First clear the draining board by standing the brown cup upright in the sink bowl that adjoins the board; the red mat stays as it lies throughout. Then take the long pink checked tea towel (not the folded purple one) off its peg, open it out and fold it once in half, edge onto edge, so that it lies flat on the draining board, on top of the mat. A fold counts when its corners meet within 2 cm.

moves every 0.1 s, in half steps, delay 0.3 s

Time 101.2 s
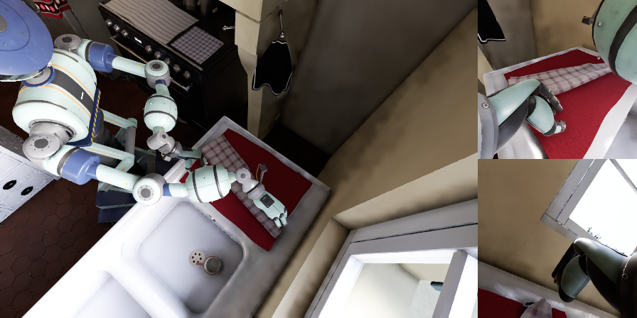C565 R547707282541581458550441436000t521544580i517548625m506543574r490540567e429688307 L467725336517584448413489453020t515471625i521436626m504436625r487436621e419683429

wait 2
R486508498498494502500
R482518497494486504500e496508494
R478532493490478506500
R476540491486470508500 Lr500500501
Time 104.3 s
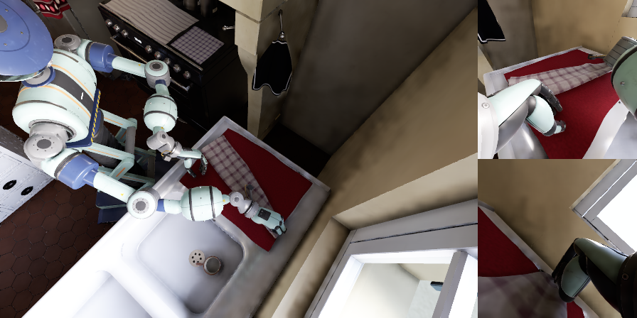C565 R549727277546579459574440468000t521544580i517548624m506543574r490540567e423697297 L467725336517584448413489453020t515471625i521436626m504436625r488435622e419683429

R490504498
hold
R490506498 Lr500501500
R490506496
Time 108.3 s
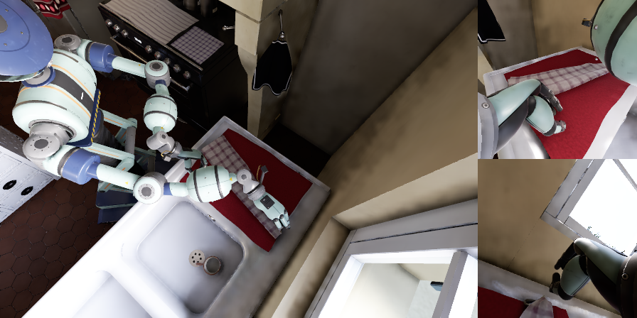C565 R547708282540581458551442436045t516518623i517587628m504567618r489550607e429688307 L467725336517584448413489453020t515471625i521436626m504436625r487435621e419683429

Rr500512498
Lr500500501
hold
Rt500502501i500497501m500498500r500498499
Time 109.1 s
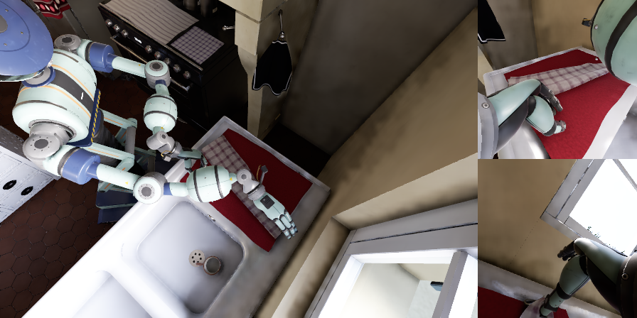C565 R547708282540581457552442438096t515490624i521601626m504604626r488603622e429688307 L467725336517584448413489453020t515471625i521436626m504436625r488435622e419683429

R490506498479472523500t499510499i500494499m500489500r500490500
R492506498479470523500t500510500i500492500m500489500r500490500
R492504498477470523500t500510500i500491500m500489500r500489500
R490506498477472523500t500510500i500490500m500489500r500489500 Lr501499500
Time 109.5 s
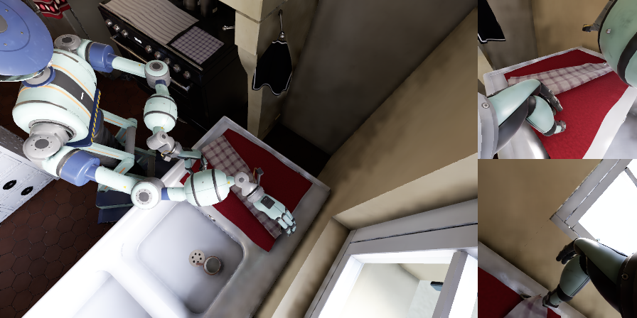C565 R547709281537580453566442453074t515502625i521592626m504592625r488591622e428689303 L467725336517584448413489453020t515471625i521436626m504436625r487436622e419683429

R490506498477472523500t500510500i500489500m500489500r500489500
R492506498477472523500t500509500i500489500m500493500r500495500
R492506498479472525500t500508500i500495500m500495500r500495500
R492504498479472525500t500503500i500495500m500496500r500496500
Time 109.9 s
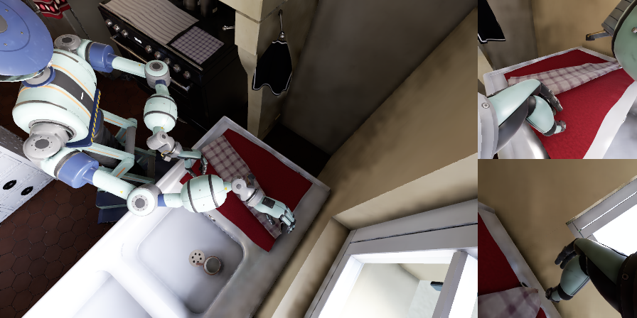C565 R547711280533577446585451483046t515516625i521578626m504576625r488576622e425690297 L467725336517584448413489453020t515471625i521436626m504436625r488436622e419683429

R492504498477470523500t500500499i500498500m500499500
R490506498477470523500t501507498i500493499m500497499
R490506498479472523500t500502500i500499500m500499500
R490506498479472523500t500505499i500497499m500498499
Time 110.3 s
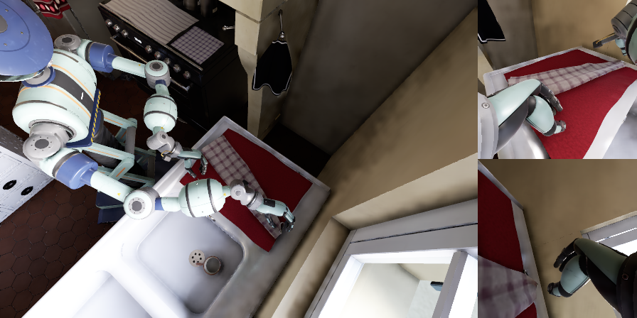C565 R547713280532573440594467510033t515522624i521570626m504570625r488570622e424688294 L467725336517584448413489453020t515471625i521436626m504436625r488435621e419683429

R490506500479474521500t500498501i500502500m500500501
R490510500483478518500 Lr499499500
R490514500488484512500
R490516500494492508500t500499500
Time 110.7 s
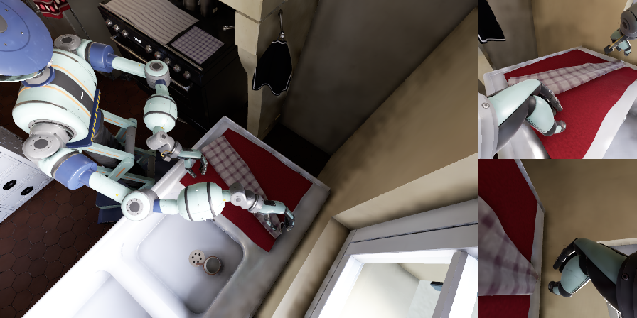C565 R546714279533568435594485531026t515527624i521567625m504569625r488570622e424686293 L467725336517584448413489453020t515471625i521436626m504436625r488435621e419683429

R490518498m500500499
R492518500500498500500
R490520500
R490520500
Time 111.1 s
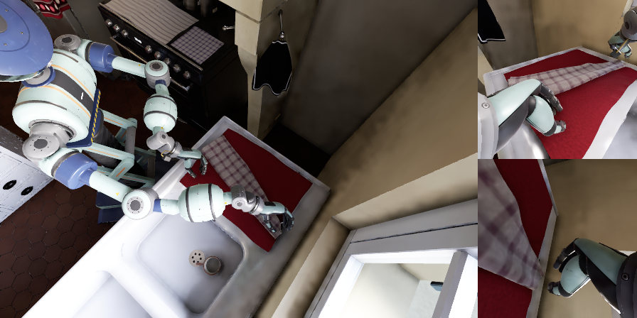C565 R547718279533566433591496541030t515524624i521569625m504569626r488570622e425686294 L467725336517584448413489453020t515471625i521436626m504436625r487435621e419683429

R490518500
R488516500 Lr501499501
R488510502
R488506502
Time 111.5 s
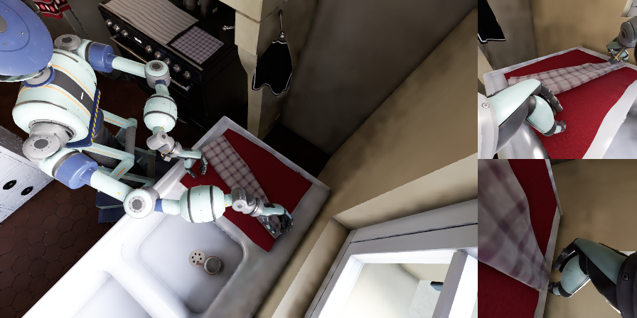C565 R547722278534566433591496542030t515524624i521569625m504569625r488570622e425687295 L467725336517584448413489453020t515471625i521436626m504436625r487435621e419683429

hold
Lr499500500
hold
hold
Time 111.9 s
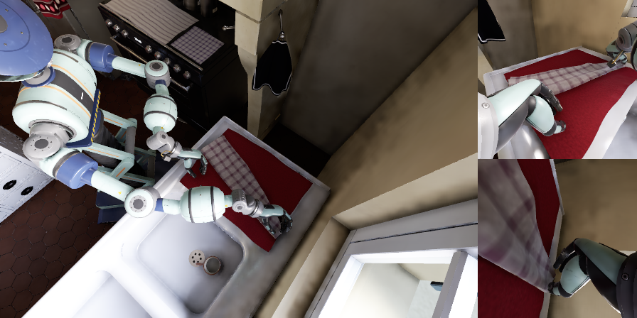C565 R547725278534566433591496542030t515524624i521569625m504569625r488570622e425688296 L467725336517584448413489453020t515471625i521436626m504436625r488435622e419683429

hold
Rt500502500i500498500m500498500r500497500
R488498504t500504500i500496500m500496500r500495500
R486498504t500504500i500496500r500495500
R486498506t500504500i500496500m500496500r500495500 Lr500500499
R486498504t500504500i500496500m500496500r500495500
Rt500504500i500496500m500496500r500495500
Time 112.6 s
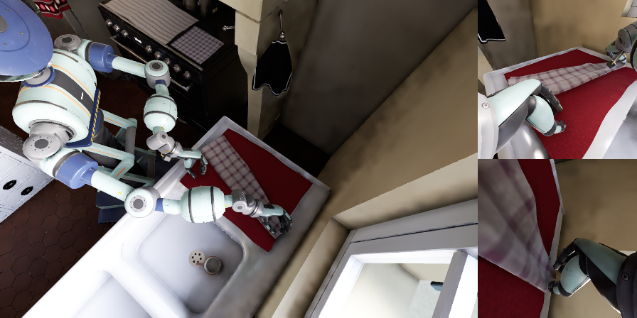C565 R547725278534566433591496542023t515527624i521566625m504566625r488565622e424689295 L467725336517584448413489453020t515471625i521436626m504436625r487435622e419683429

R488498502t500504500i500495500m500496500r500495500
Rt500504500i500495500m500496500r500495500
Rt500504500i500495500m500496500r500495500 Lr501500501
Rt499504500i500495500m500496500r500494500
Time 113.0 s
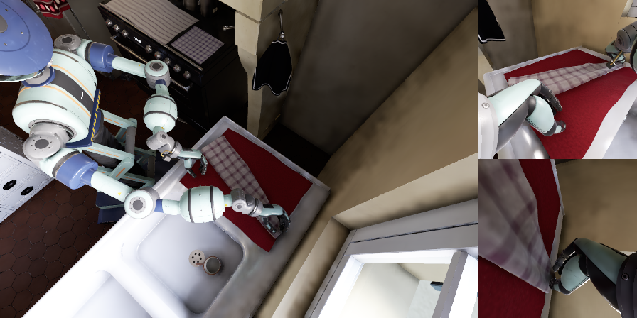C565 R546725278534566433591496542014t515532624i521561625m504561625r488559622e424689295 L467725336517584448413489453020t515471625i521436626m504436625r487435621e419683429

Rt499504500i500495500m500496500r500494500
Rt500504500i500494500m500496500r500494500
Rt500504500i500494499m500495500r500495500 Lr499500500
Rt500505500i500494499m500495500
